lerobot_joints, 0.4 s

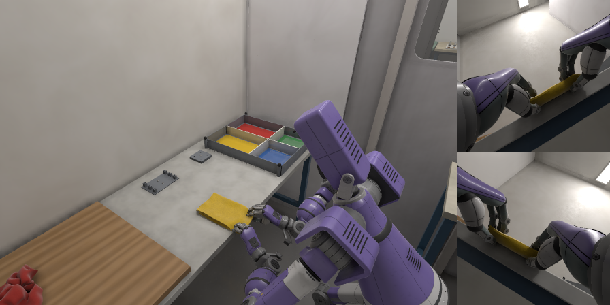R joints 72 40 -96 112 -76 -73 114, 497 -25 812, 89 28 -36, 34 11 93, 9, tips 15 34 125, 21 57 127, 4 59 127, -13 57 123. L joints 66 48 -89 114 -81 -68 119, 494 72 810, 89 -27 -36, -34 11 -93, 9, tips 16 -35 125, 22 -59 127, 3 -58 127, -13 -49 122. Torso joints 330. Base. Camera -28 796 1760, 53 -67 -52, -79 -61 -2
{"right_j1.pos": 72.4, "right_j2.pos": 39.6, "right_j3.pos": -96.4, "right_j4.pos": 111.9, "right_j5.pos": -76.4, "right_j6.pos": -73.0, "right_j7.pos": 114.0, "right_grip.pos": 9, "right_thumb_x.pos": 15.4, "right_thumb_y.pos": 33.9, "right_thumb_z.pos": 125.0, "right_index_x.pos": 21.0, "right_index_y.pos": 57.1, "right_index_z.pos": 127.2, "right_middle_x.pos": 3.7, "right_middle_y.pos": 58.9, "right_middle_z.pos": 127.2, "right_ring_x.pos": -13.2, "right_ring_y.pos": 56.6, "right_ring_z.pos": 122.8, "left_j1.pos": 65.7, "left_j2.pos": 47.6, "left_j3.pos": -88.8, "left_j4.pos": 114.0, "left_j5.pos": -81.5, "left_j6.pos": -67.6, "left_j7.pos": 118.8, "left_grip.pos": 9, "left_thumb_x.pos": 15.5, "left_thumb_y.pos": -34.6, "left_thumb_z.pos": 124.7, "left_index_x.pos": 21.8, "left_index_y.pos": -58.5, "left_index_z.pos": 126.6, "left_middle_x.pos": 3.4, "left_middle_y.pos": -57.9, "left_middle_z.pos": 127.1, "left_ring_x.pos": -12.6, "left_ring_y.pos": -48.8, "left_ring_z.pos": 121.9, "t1.pos": 329.9, "forward.pos": 0.0, "left.pos": 0.0, "turn_left.pos": 0.0}

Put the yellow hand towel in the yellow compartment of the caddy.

{"right_j1.pos": 72.7, "right_j2.pos": 39.9, "right_j3.pos": -96.0, "right_j4.pos": 112.9, "right_j5.pos": -74.8, "right_j6.pos": -72.3, "right_j7.pos": 113.1, "right_grip.pos": 0, "right_thumb_x.pos": 16.7, "right_thumb_y.pos": 53.4, "right_thumb_z.pos": 117.8, "right_index_x.pos": 20.0, "right_index_y.pos": 41.3, "right_index_z.pos": 121.3, "right_middle_x.pos": 4.2, "right_middle_y.pos": 48.3, "right_middle_z.pos": 123.0, "right_ring_x.pos": -11.7, "right_ring_y.pos": 50.9, "right_ring_z.pos": 120.2, "left_j1.pos": 66.2, "left_j2.pos": 48.2, "left_j3.pos": -88.4, "left_j4.pos": 115.2, "left_j5.pos": -79.7, "left_j6.pos": -66.4, "left_j7.pos": 117.9, "left_grip.pos": 0, "left_thumb_x.pos": 16.4, "left_thumb_y.pos": -53.3, "left_thumb_z.pos": 118.2, "left_index_x.pos": 20.6, "left_index_y.pos": -43.7, "left_index_z.pos": 121.3, "left_middle_x.pos": 4.1, "left_middle_y.pos": -48.7, "left_middle_z.pos": 122.4, "left_ring_x.pos": -12.4, "left_ring_y.pos": -48.1, "left_ring_z.pos": 121.2, "t1.pos": 329.6, "forward.pos": 0.1, "left.pos": 0.0, "turn_left.pos": 0.0}
